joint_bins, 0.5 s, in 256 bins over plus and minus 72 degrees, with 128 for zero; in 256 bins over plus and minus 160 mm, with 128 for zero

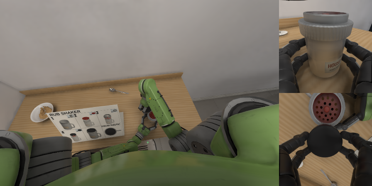R joints -21 -50 87 70 121 144 14, 349 -101 154, -6 -5 -100, -63 78 0, 62, tips 19 -40 146, 18 38 147, -18 36 146, -18 -40 146. L joints -79 -37 32 62 44 48 33, 288 -137 50, 70 -71 -9, -71 -70 0, 68, tips 19 41 146, 18 -43 146, -18 -43 146, -18 41 146. Torso joints 845. Base. Head -8 60. Camera 97 -10 815, 49 -7 -87, -14 -99 0

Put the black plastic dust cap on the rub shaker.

131 110 121 154 125 130 114 96 128 128 128 128 128 128 128 128 128 128 128 128 128 127 130 127 128 128 128 108 128 128 128 128 128 128 128 128 128 128 128 128 126 128 128 128 128 128
